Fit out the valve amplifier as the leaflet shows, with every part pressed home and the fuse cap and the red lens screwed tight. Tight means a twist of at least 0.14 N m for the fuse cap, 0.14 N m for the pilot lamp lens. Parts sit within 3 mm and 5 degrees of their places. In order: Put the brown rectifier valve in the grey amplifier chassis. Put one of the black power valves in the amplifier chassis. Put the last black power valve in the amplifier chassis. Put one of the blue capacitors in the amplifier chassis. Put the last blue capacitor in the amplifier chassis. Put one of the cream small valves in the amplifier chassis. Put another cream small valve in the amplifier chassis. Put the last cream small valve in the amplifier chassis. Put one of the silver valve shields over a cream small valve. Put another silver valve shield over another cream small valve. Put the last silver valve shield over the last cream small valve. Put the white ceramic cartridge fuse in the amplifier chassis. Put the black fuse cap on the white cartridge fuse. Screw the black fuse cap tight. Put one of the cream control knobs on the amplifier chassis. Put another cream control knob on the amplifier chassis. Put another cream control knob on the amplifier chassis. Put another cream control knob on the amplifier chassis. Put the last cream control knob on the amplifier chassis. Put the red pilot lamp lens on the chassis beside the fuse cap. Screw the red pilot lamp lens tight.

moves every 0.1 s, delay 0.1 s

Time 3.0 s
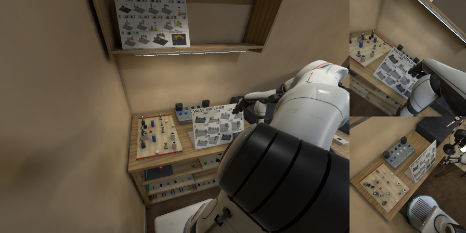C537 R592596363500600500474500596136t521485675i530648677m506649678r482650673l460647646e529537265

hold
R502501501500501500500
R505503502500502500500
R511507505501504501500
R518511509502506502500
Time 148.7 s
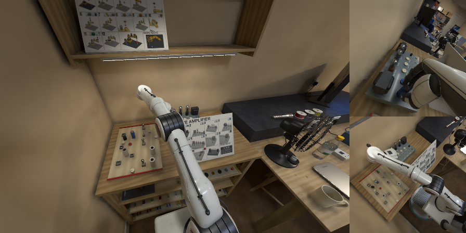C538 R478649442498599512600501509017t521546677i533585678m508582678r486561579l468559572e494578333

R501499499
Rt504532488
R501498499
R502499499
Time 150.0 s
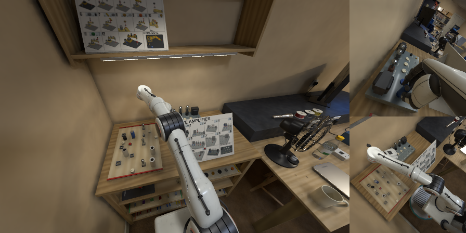C538 R478649442498599512600501509017t520546676i533585678m508582678r486561579l468559572e494577333

hold
hold
R500499499
hold
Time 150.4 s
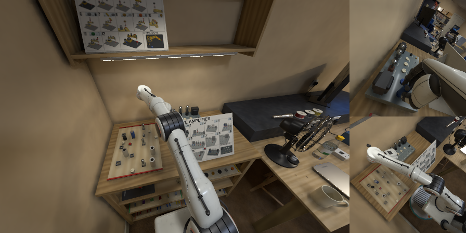C538 R478649442498599512600501509017t520546676i533585678m508582678r486561579l468559572e494577333

R500501500
R500502500
R501502499
hold
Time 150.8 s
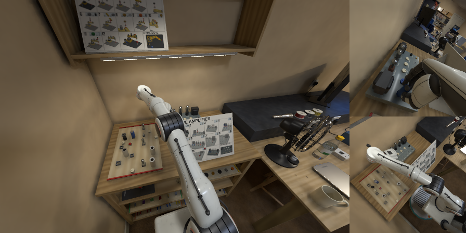C538 R478649442498599512600501509017t520546676i533585678m508582678r486561579l468559572e494578333

R501501500
hold
hold
R501499499
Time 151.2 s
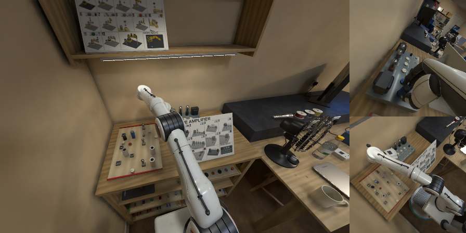C538 R478649442498599512600501509017t520546676i533585678m508582678r486561579l468559572e494578333

R501499500
hold
R502498500
Rt504528491i497479492m500491496
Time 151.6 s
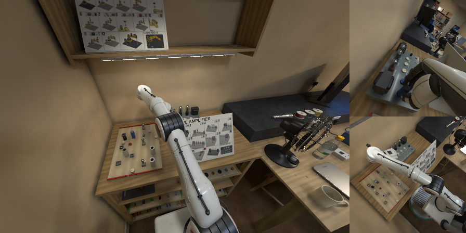C538 R478649442498599512600501509017t520546676i533585678m508582678r486561579l468559572e494578333

R501500500t503522493i497482493m501494497
R501501500
R501503500
Rt504526492i496481493m500493497
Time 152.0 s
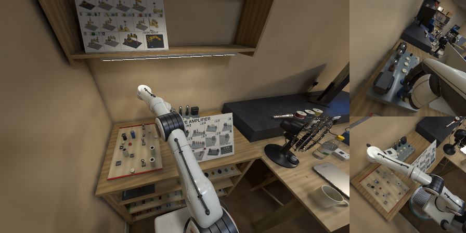C538 R478649442498599512600501509017t520545677i534584678m509583678r486561579l468559572e494578333

R500503499t505529490i496480492m500491496
Rt505532489i496479492m499490496
hold
hold
R501502499m500490496
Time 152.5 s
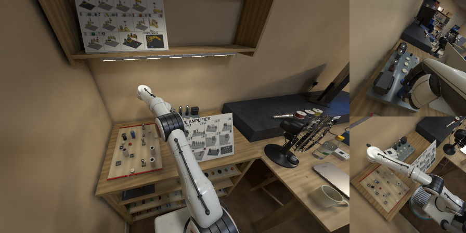C538 R477650443498599513600501509017t520545676i534584678m508582677r486561579l468559572e492578334

R501500499
R501500499500502501500
R501500499500504501500
R501499499499505501500
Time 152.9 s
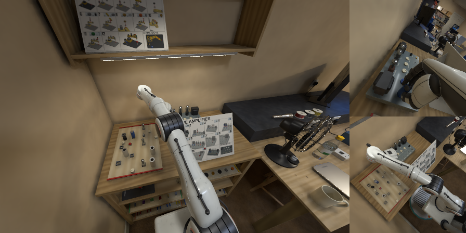C538 R478649442497599512600502507017t520545676i534584678m509583678r486561579l468559572e494578334

R501499499499505501500
R502499499500506501500
R501499499500505501500
R501499499500503501500t506532489i495478491
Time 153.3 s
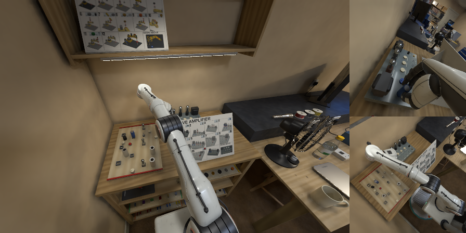C538 R478649442497599512600503499017t520545676i534584678m509583678r486561579l468559572e493583336

hold
hold
hold
hold
R501498499499500500500
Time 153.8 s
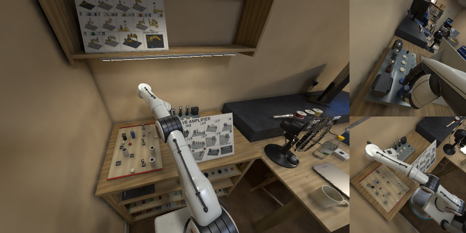C538 R478649442497599512600504497017t520545676i534584678m509582678r486561579l468559572e493584337

R502497498498500499500
hold
hold
R501500499
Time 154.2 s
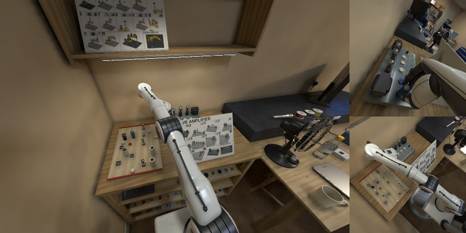C538 R479649442498599510600503497017t520545676i534584678m509582678r486561579l468559572e493586337

hold
R501500499t507532489
R501500499
R501501499
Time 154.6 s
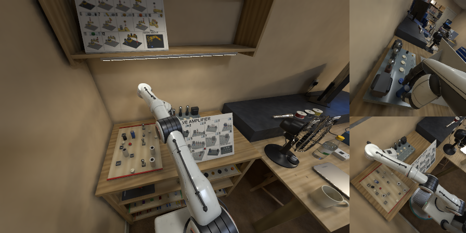C538 R479649442498599510600503497017t520545677i534584678m509582678r486561579l468559572e493586337

R501501499
R501499499
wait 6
R501500499
R501501499
R501502499
R501503499
hold
hold
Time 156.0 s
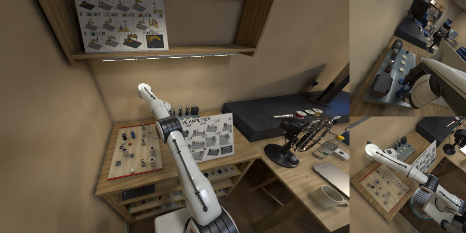C538 R477650443498599510600503497017t521545677i534584678m509582678r486561579l468559572e491586338

R501502499
R500501499
hold
R502500500
hold
R502500499
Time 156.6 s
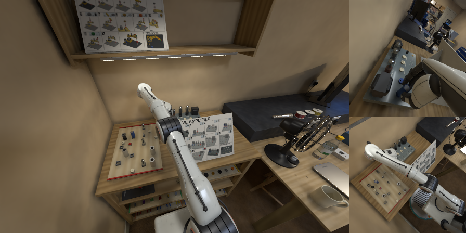C538 R479649442498599510600503497017t521545677i534584678m509582678r486561579l468559572e493586338

R501499497
hold
R501500500
R501501501
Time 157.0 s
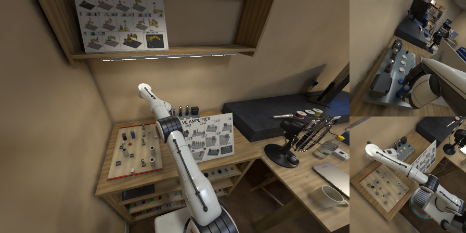C538 R479650442498599510600503497017t521545677i534584678m509582678r486561579l468559572e493585337

R501503500
R501504499
hold
R501503500499500500500
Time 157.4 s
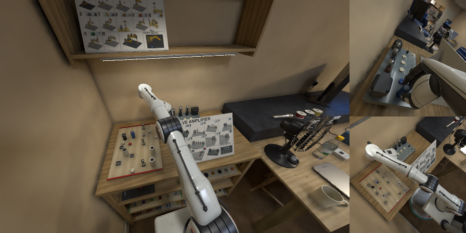C538 R478650443498599510600503497017t521545677i534585678m509582677r486561579l468559572e491586339

R501504500
R501505499
R501505499499501500500
R500507499
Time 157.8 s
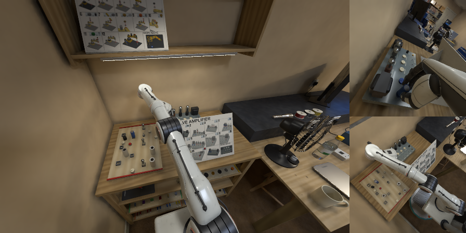C538 R478651443498600509600502497017t522545677i534585678m509582677r486561579l468559572e491587339

R501508499
R501509499
R501509499499501500500
R501508499
